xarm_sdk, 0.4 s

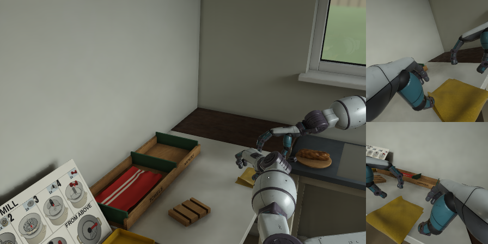R 763 -270 918, 25 42 -87, 94 11 33, 73, tips 21 12 153, 30 105 155, 6 105 154. L 795 -88 918, 28 -40 -87, -82 37 -43, 51, tips 21 -22 153, 30 -94 155, 5 -94 154. Base. Camera 339 1370 1803, 43 -81 -41, -88 -48 1
right.set_servo_cartesian([762.9, -269.5, 918.4, 159.5, -21.5, 104.7])
right.set_gripper_position(520)
right.move_thumb(21.0, 11.5, 153.2)
right.move_index(29.9, 104.6, 154.6)
right.move_middle(5.7, 104.8, 154.4)
left.set_servo_cartesian([795.3, -87.9, 917.6, -153.5, -13.1, -120.5])
left.set_gripper_position(367)
left.move_thumb(21.5, -22.2, 153.1)
left.move_index(29.7, -94.0, 154.8)
left.move_middle(5.5, -93.9, 154.5)
base.move(0.0, 0.0, 0.0)

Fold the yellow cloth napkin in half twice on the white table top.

right.set_servo_cartesian([758.7, -276.6, 918.3, 160.7, -21.7, 105.3])
right.set_gripper_position(523)
right.move_thumb(21.1, 11.5, 153.2)
right.move_index(29.8, 104.8, 154.6)
right.move_middle(5.7, 104.9, 154.5)
left.set_servo_cartesian([805.0, -85.6, 917.0, -152.0, -10.4, -131.9])
left.set_gripper_position(365)
left.move_thumb(21.4, -22.2, 153.0)
left.move_index(29.7, -93.3, 154.8)
left.move_middle(5.5, -94.0, 154.5)
base.move(-0.2, 0.0, 0.0)
